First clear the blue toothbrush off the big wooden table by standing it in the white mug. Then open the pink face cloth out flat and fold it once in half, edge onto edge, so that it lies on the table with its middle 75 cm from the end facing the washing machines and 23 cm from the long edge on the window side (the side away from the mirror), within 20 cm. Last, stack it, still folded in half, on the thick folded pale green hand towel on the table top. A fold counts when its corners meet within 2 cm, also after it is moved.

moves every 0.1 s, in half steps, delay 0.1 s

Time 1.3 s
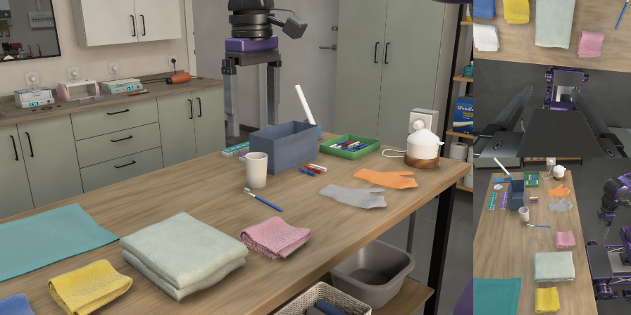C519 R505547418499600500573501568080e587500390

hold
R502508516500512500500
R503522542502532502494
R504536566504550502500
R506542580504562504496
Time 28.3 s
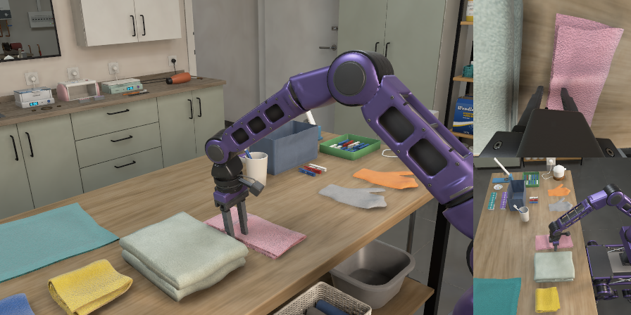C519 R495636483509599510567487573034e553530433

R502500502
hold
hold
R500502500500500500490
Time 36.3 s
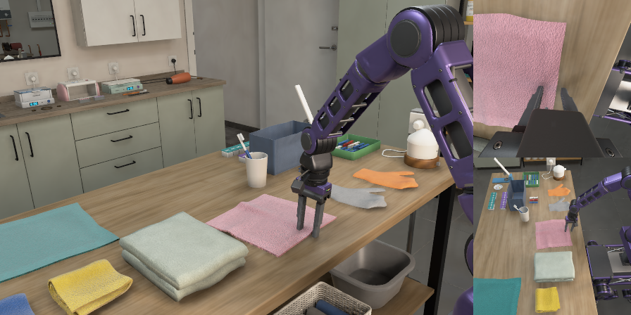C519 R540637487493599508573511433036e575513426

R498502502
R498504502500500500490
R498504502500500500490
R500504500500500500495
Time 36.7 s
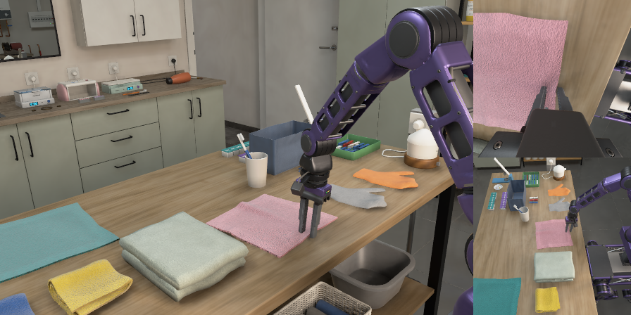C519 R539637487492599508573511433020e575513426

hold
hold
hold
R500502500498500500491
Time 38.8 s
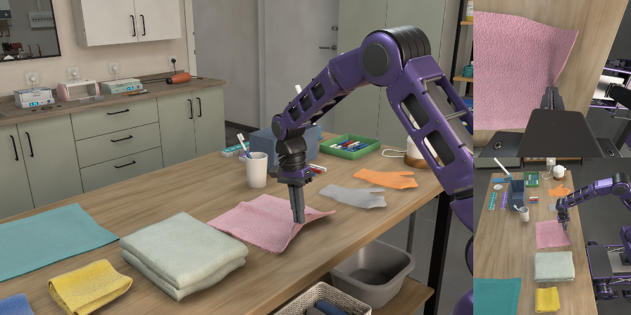C519 R533630493516598486572479434003e563525436

R455488543477502473500
R451492547481500479500
R444494554
R440494556502500502500
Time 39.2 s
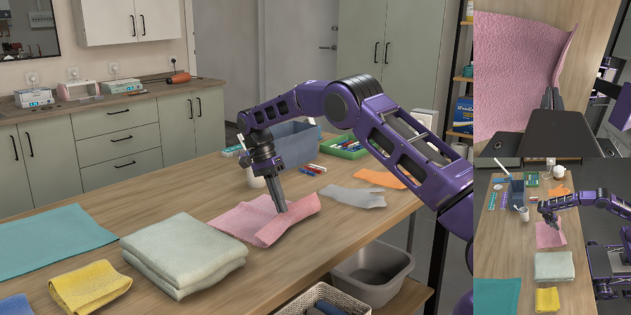C519 R522627503530592474568460438003e551549449

R438494558516500512500
R438494558523500521500
R438496558527500525500
R446500552525500525500
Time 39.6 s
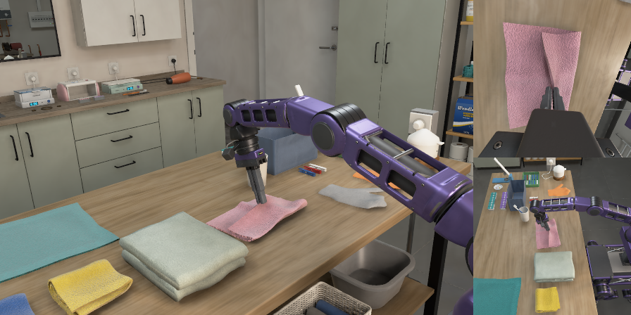C519 R508626515518598487572478434003e549559452

R459500539521498521500
R475500525516500512500
R488500512508500506500
hold
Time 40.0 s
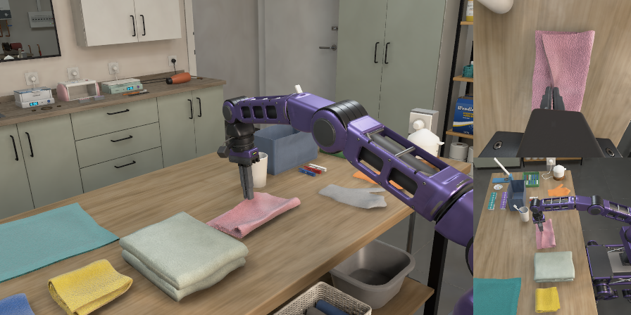C519 R502626521508600498573493433003e549556451

hold
hold
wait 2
R490508512504500504500
R481514525508500510500
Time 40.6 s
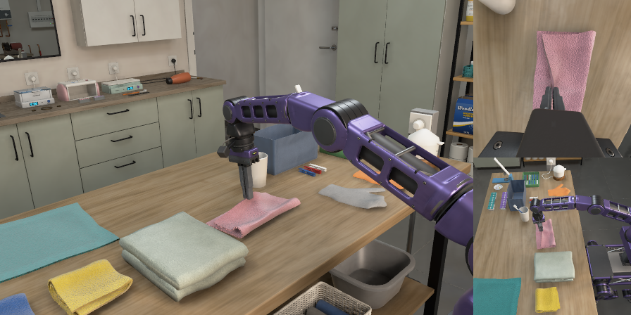C519 R502626521507600498574494433003e549557452

R477522531510500512500
R477526529510500514500
R479528521508500510500
R486520516506500508500
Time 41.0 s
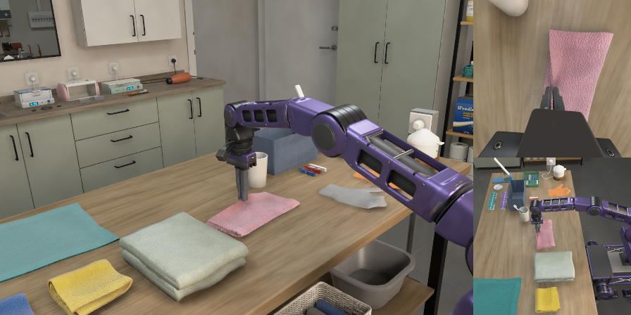C519 R497631527498600504574504432003e550560453

R492512508
hold
hold
hold
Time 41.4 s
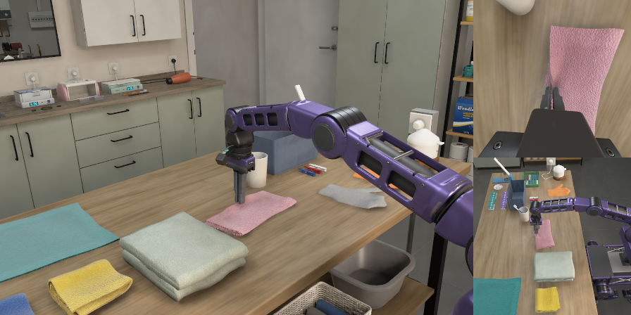C519 R496633528496600506574507433003e550560454

R500500500
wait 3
R500500500
hold
hold
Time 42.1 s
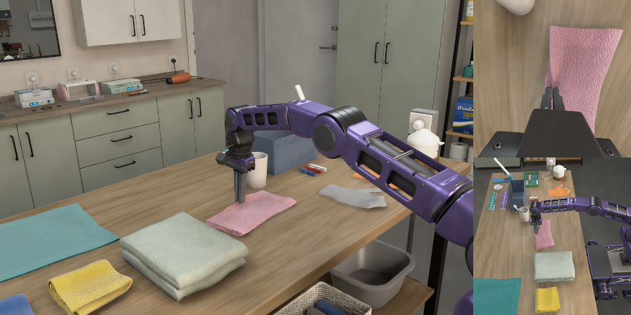C519 R496632528496600506574507433003e550560453

hold
R500500500500500500515
hold
hold
hold
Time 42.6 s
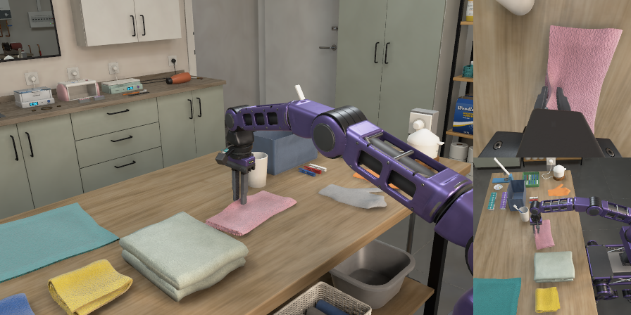C519 R496633528496600506574507433018e550560453

R498496500500498500500
R498480498500494500500
R496468490502484498507
R493466474502464494500
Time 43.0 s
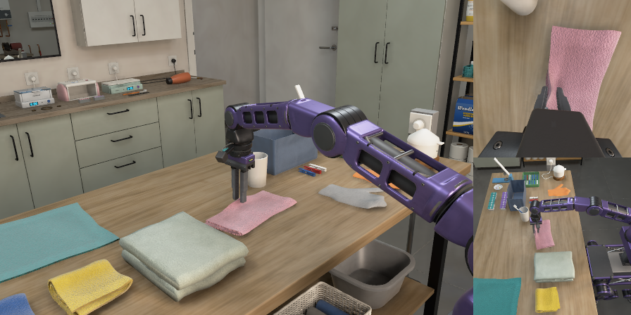C519 R496629527496600506577507437018e550558453

R487474458502442492514
R485480452502430490500
R486484448502426488507
R484488445502426488500
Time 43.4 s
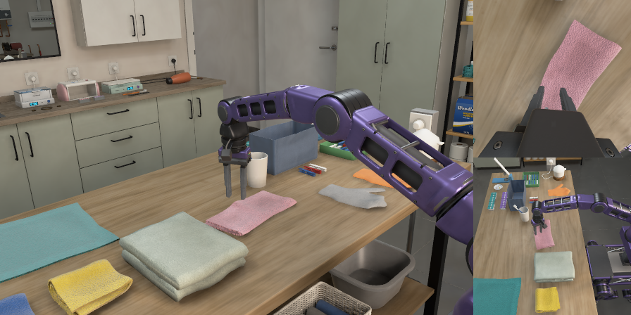C519 R493624517500600507598501480039e549548446

R486488448500426488505
R486492448498424488500
R486500448498424486500
R486508448498426486500
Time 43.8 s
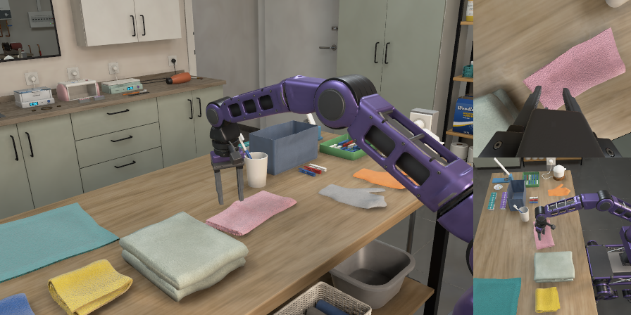C519 R490623506505599509593492536044e549541440

R485516450496430488500
R489518460496444490500
R491516472496460492500
R494516484498478496500
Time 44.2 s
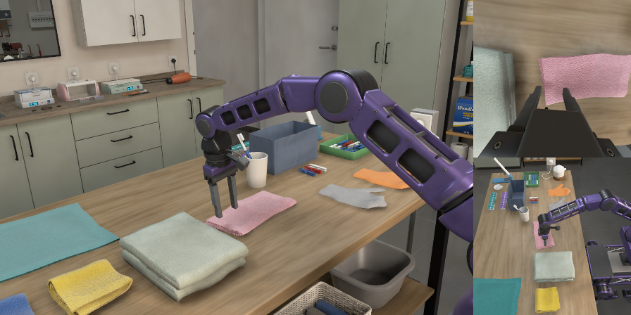C519 R487626497509599510569487571044e548538438

R500514496
R500506500
R500504500
hold
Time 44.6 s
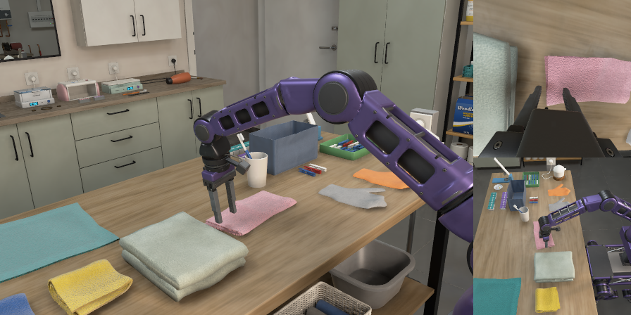C519 R487628496509599510567486573044e547539438

hold
R498514502500498500500
R498530504498496500500
R498536504498496500500
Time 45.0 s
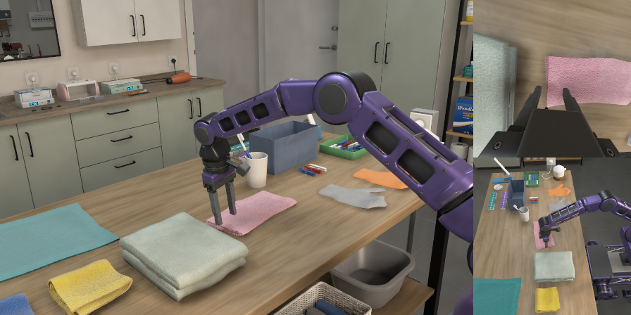C519 R487631497509599510566487574044e547540438

R498534504
R498524502
R500514502500500500490
R502506502
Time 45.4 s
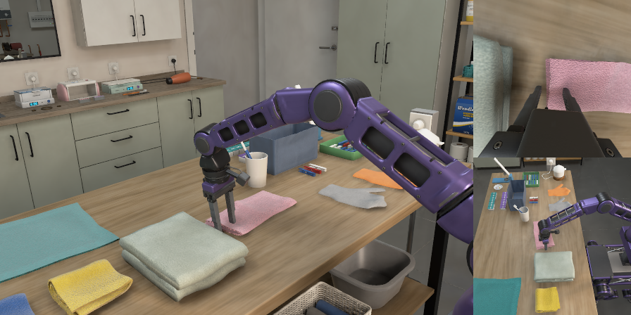C519 R487636497508599510565487575037e546543440

R502506502500500500487
R504506502
R504508502500500500497
hold
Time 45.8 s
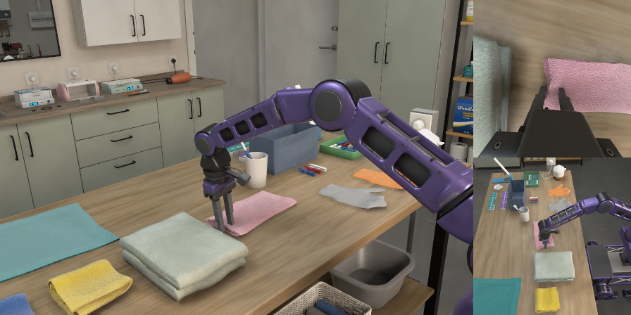C519 R487636498508599510565487575025e546543440

hold
R504508502498500500490
R504506502
R504508502500500500493
hold
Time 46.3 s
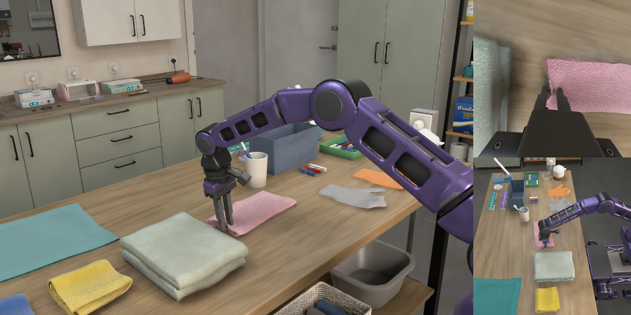C519 R487636498508599510565487575015e546542440

R502508502500500500493
R504506502
R504506504
hold
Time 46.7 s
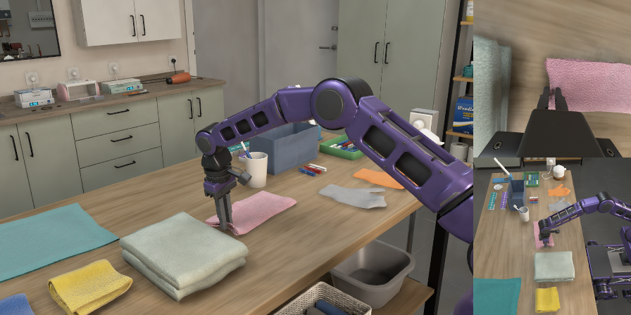C519 R487636498508599510565487575010e547542440

R502506504
hold
R502504502498500498495
hold
